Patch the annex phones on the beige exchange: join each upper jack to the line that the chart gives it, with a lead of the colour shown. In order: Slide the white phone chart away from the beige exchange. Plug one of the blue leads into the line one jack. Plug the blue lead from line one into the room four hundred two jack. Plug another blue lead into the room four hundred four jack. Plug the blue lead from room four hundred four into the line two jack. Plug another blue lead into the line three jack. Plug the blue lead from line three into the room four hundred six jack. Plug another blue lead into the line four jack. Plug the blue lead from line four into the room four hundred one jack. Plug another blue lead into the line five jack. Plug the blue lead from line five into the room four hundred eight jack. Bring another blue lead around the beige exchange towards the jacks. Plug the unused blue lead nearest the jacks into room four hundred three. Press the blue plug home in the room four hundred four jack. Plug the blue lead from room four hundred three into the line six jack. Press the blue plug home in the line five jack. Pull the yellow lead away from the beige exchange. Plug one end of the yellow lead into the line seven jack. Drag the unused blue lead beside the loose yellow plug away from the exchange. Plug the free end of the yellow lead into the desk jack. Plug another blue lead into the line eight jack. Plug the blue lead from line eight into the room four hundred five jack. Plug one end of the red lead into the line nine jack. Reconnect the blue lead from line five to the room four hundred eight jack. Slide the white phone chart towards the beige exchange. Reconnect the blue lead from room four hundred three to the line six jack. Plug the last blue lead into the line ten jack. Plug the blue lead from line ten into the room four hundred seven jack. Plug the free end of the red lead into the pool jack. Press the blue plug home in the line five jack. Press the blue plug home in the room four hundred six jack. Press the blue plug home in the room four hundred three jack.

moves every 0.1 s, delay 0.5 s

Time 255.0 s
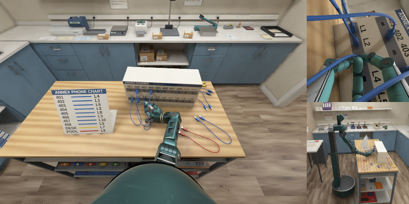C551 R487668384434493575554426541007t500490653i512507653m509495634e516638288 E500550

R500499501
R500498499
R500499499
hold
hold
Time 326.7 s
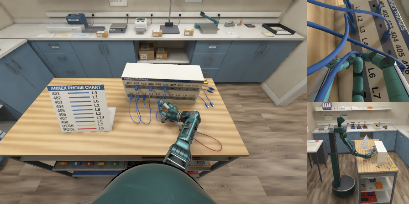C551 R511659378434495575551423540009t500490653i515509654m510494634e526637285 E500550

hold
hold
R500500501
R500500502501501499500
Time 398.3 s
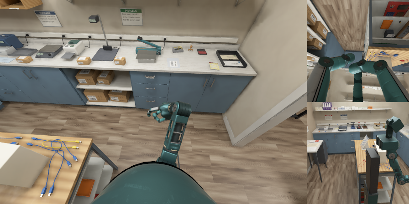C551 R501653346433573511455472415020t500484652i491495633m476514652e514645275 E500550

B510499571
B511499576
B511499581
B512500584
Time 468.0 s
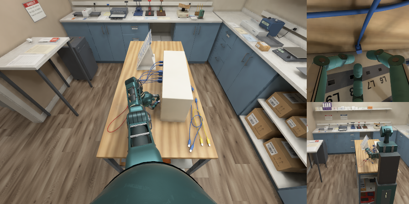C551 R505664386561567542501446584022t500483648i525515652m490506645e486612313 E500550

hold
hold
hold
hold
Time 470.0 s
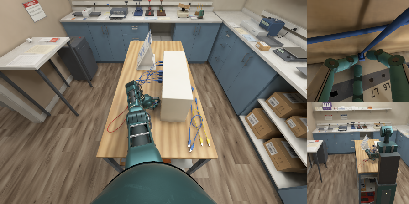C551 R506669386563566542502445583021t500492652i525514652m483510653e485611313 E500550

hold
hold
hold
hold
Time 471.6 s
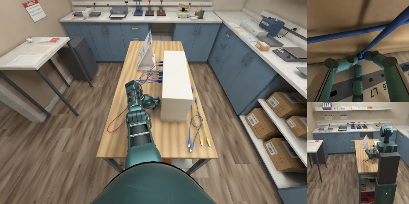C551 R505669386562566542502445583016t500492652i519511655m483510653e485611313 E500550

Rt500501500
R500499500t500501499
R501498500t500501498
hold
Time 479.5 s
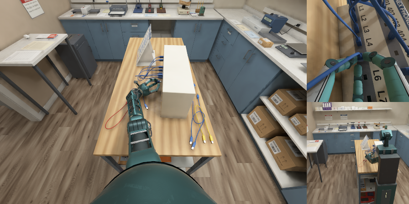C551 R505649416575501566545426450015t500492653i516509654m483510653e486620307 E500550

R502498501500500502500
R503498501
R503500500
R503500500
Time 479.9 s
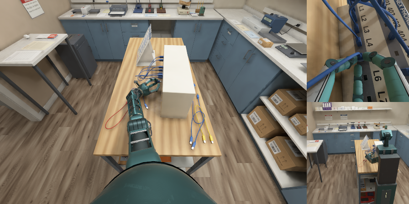C551 R505649417575501566545426450015t500492653i516509654m483510653e486619307 E500550

R503499500
R505499500
R506499500
R506499500
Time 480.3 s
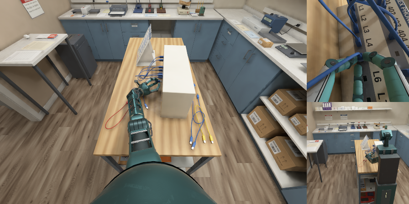C551 R506648417575502566547427450015t500492653i516509654m483510653e486619307 E500550

R507500500
R507500500
hold
R507500500
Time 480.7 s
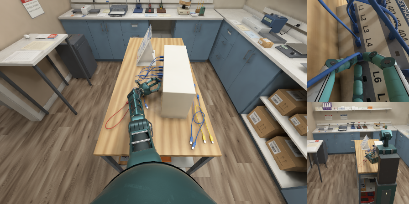C551 R507648417575502566547427450015t500492653i516509654m483510653e487620307 E500550

hold
hold
R504500501
R501500501
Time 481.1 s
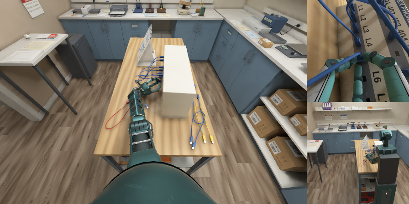C551 R507648417574502567547427450015t500492653i516509654m483510653e488621307 E500550

R500500501
R499499500
R499499500
R499499499
R498500499
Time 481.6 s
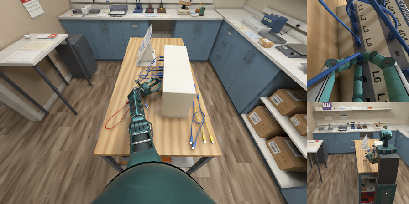C551 R507648417575502567547427450015t500492653i516509654m483510653e488621307 E500550

hold
hold
hold
R501500500502501498500
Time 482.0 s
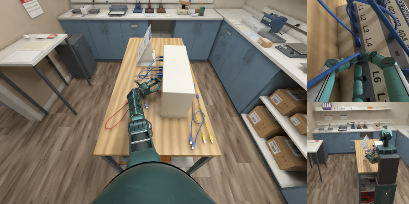C551 R506648417575502566547427450015t500492653i516510654m483510653e486620307 E500550

R502501500503501496500
hold
R501501500
hold
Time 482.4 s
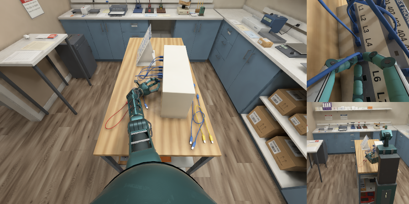C551 R506648417575502566547427450015t500492653i516510654m483510653e486620307 E500550

hold
R501501501
hold
R501500501
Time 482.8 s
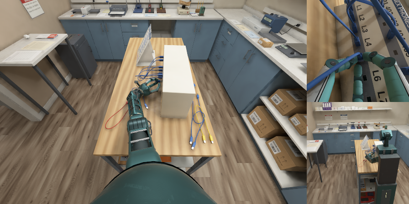C551 R506648417575498566544427447015t500492653i516510654m483510653e486618308 E500550

R502500500
R503500500
R503500500
hold
hold
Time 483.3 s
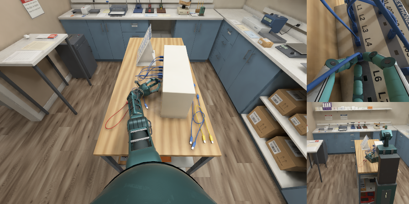C551 R506649417576498565544427447015t500492653i516510654m483510653e486618309 E500550

R503500500
R504500499
R505500499
R505500499
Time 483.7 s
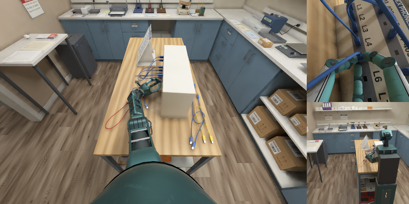C551 R507649417575498566544427447015t500492653i517510654m483510653e486618309 E500550

R506500499
R505501500
hold
hold
R504500500
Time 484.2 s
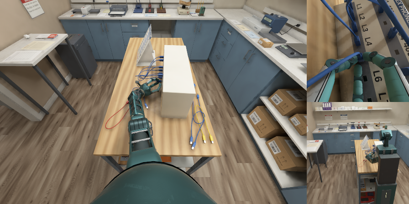C551 R508649417575498566544427447015t500492653i517510654m483510653e487619308 E500550

hold
hold
R505500500
R506500500
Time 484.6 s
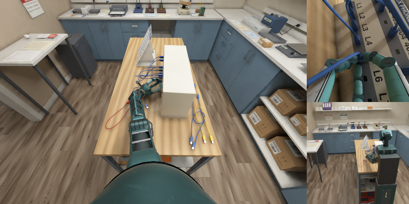C551 R509649417575498566544427448015t500492653i517510654m483510653e488620308 E500550

hold
hold
R505500500
R504500500
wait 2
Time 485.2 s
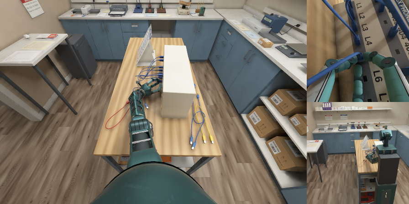C551 R509649417575497566544427448015t500492653i517510654m483510653e488620307 E500550

R504500500t500490500i506503500
Rt500488499i509505500
Rt500489498i511506500
Rt500496500i504502501m498501500
Rt500503501i498499500m496502500
Rt500505502i495497500m495503501
Rt500505501i495497500m493504502
Rm492504503
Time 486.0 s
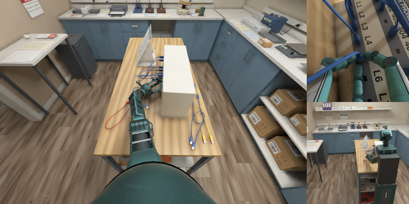C551 R509649417575498566544427447021t500485653i520512654m484509652e488620307 E500550

Rm492505504
Rm492505504
hold
Rm494503502
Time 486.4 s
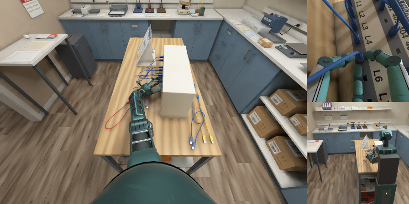C551 R509649416576498565543427447024t500484653i523513654m484509651e488620307 E500550

R502500500m495503501
R499500500m496502500
R495499501m497501499
R492498502m499501499
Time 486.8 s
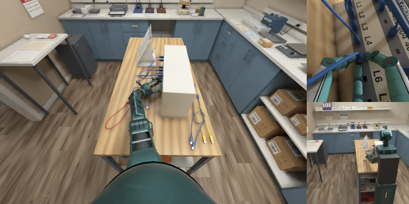C551 R509649417576498565544427447022t500486653i520511655m482511654e488620307 E500550

R491498503m502499499
Ri501501499
R498499501m502499500
Rt500500499i502501499m502499500
R500500500
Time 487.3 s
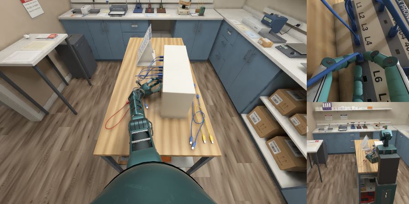C551 R508649417576498565544427447023t500486653i520511655m480511653e487619308 E500550

Ri501501499
hold
hold
hold
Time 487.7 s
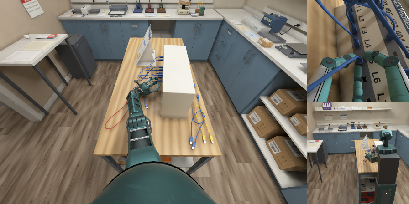C551 R506648418576498566544427447022t500486653i520512654m482511652e485617309 E500550

Rt500505500i489494499
Ri488493498
Ri487493497
Rt500503500i487492495
Rt500504499i486492494
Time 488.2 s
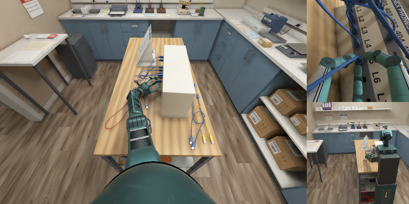C551 R506648418575498566544427447022t500487652i522512653m483510652e485616310 E500550

Rt500506498
Rt500507497
Rt500509495i488493493
Rt500510494
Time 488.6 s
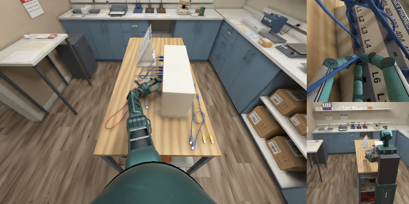C551 R506648418575498566544427447012t500490653i512507652m483510652e485616310 E500550

Rt500511493
hold
hold
R503500500
R505499500
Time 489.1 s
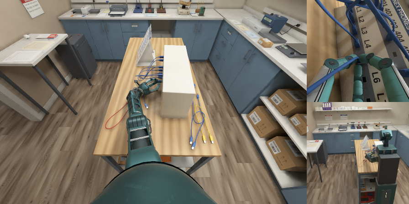C551 R506648418575498566544427447011t500490653i510506652m483510652e485616310 E500550

R506499499
R508499499
R509499499
R511499499
R511501499
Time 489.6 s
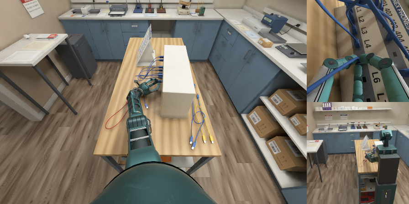C551 R506648418575498566544427447010t500491652i510506652m483510652e485617309 E500550

R512501499
hold
R509500500
hold
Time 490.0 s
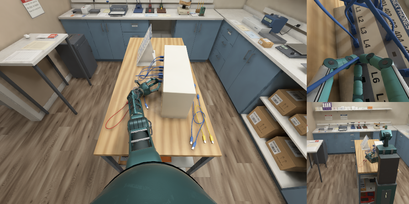C551 R507647417575498566544427448010t500491652i510506652m483510652e487619308 E500550

hold
hold
hold
R505500500
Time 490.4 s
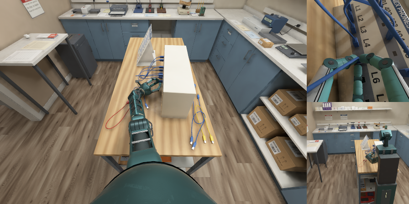C551 R508647417575497566544427448011t500491652i510506652m483510652e488620307 E500550

R503500501
R501500501
R499500501
R499500500
hold
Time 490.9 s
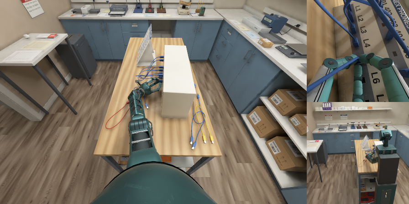C551 R508647417575497566544427448011t500491652i510506652m483510652e488619308 E500550

R499500500
hold
hold
Rt500493500i505503499
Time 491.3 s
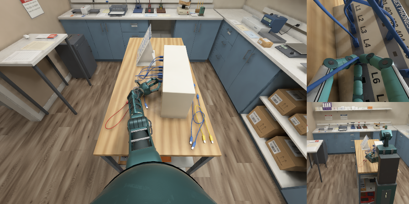C551 R507648418575498566544427447010t500491652i510506652m483510652e486617309 E500550

Rt500488499i509505499
Rt500488498
Rt500494500i510506499
R501500500t500502501i508505501
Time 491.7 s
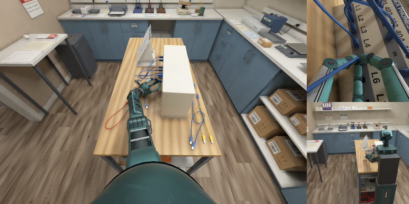C551 R506648418576498565544427447010t500491652i510506652m483510652e486617309 E500550

Rt500505502i505503502
hold
Ri500500501
hold
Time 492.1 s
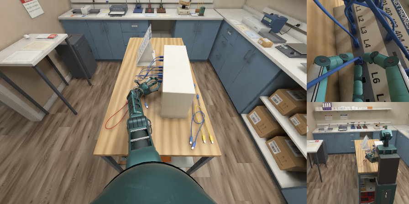C551 R506648418575498566544427447024t500479651i518510651m483510652e486617309 E500550

hold
R499499496
R498499491
R496499483
R494497476
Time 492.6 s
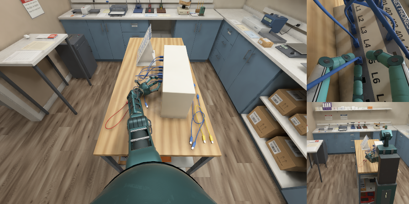C551 R506648418575498566544427447026t500484653i524514652m483510652e486617309 E500550

R493496469
R493494466
R493492467
R493488470
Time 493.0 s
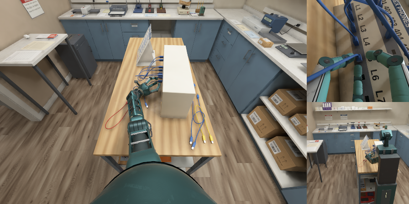C551 R506647415575498566544427447026t500484653i524514652m483510652e486620307 E500550

R493482475
R494477481
R496484490
R499494496
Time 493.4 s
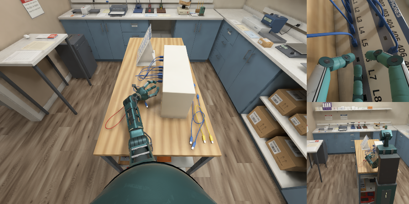C551 R503646403575498566544427448026t500484653i524514652m483510652e487633294 E500550

R500499500
hold
hold
hold
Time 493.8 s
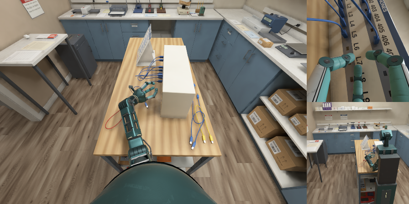C551 R500638393575498566544427448026t500484653i524514652m483510652e487639285 E500550

Ri491495501m492505500
Ri482490491
Ri482490491
Ri483490489
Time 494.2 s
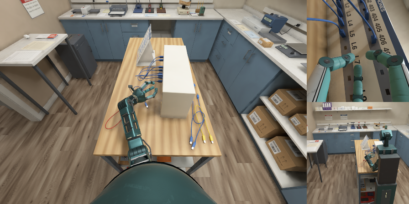C551 R500638393575498566544427447026t500484653i524514652m483510652e487639285 E500550

Ri485491490
Ri486492490
hold
hold
hold
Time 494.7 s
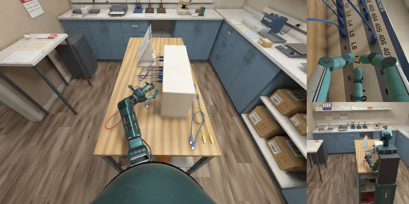C551 R500638393575498566544427447019t500484653i509505646m476514652e487639285 E500550

R500498500
R500492500e500493500
R500484500e500485499
R500482500e500481499
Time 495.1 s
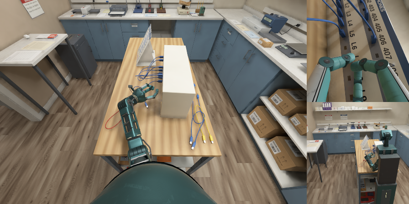C551 R500638393575498566544427447019t500484653i492496636m475514652e487639285 E500550

R500487499e500486499
hold
hold
R500501501
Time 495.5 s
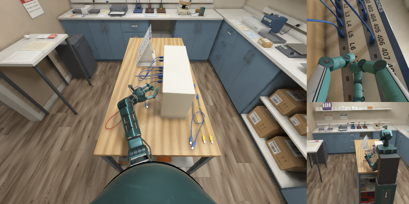C551 R500637393575498566544427447020t500484653i491495634m475514652e487640285 E500550

hold
hold
R499499500498498497500
R497499502495497494500
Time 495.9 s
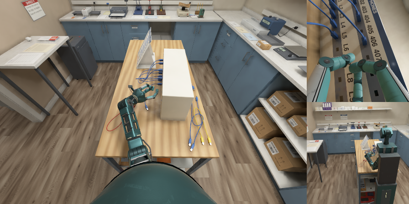C551 R500638393575498566544427447020t500484653i491495634m475514652e487639285 E500550

R496499504492495490500
R494499506490494487500
R493500506489493485500
R492501506489492486500
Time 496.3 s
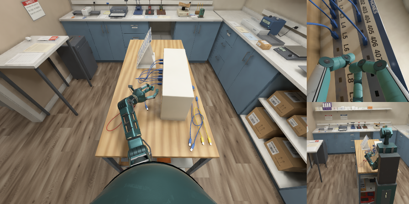C551 R500637393575498566543427448020t500484653i491495634m475514652e487639285 E500550

R493501506489491486500
R493501506488491486500
R493502506488492486500
R493503506489492486500
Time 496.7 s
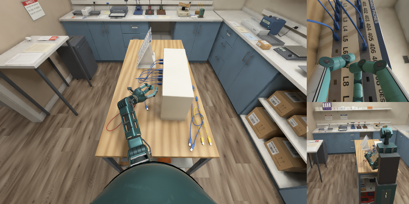C551 R498637395570494572534415460020t500484653i491495634m475514652e486639285 E500550

R493503506489491486500
R493503506489491487500
R494503505489490487500
R494503505489490487500
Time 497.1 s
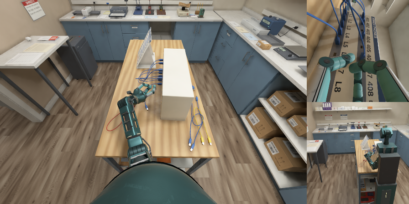C551 R495638397559493581519404478020t500484653i491495634m475514652e486639286 E500550

R495503505489490487500
R495503505489490487500
R495504504489490487500
R495504504489490487500
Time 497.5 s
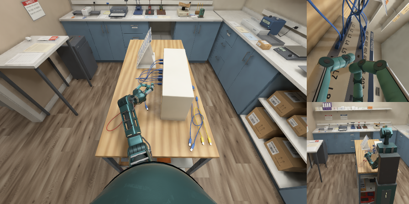C551 R491639400547496588501400495020t500484653i491495634m475514652e486638287 E500550

R495504504489490487500
R496504504489490487500
R496503504490489487500
R497503504490489487500
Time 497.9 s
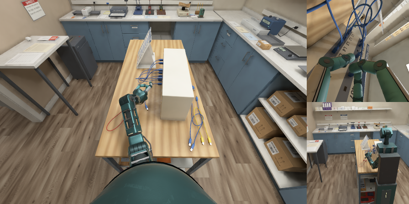C551 R489641402533503594482402509020t500484653i491495634m475514652e487637288 E500550

R497504503489489487500
R497504503489489487500
R496504503489489488500
R496503502489489488500
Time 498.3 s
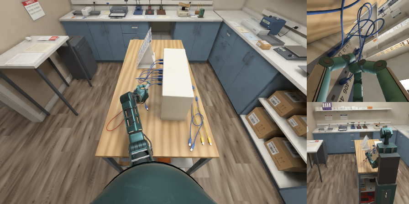C551 R486643404520512597462410519020t500484653i491495634m475514652e487636290 E500550

R497504501489489488500
R497503501489489488500
R497503501489489488500
R496503501489489488500
